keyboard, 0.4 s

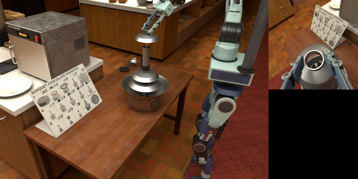R 86 397 1255, -59 71 -38, -54 0 84, 52. Base. Camera 923, 1 54 84, 100 -1 0

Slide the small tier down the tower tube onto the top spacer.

> d1 f26 s1 x15
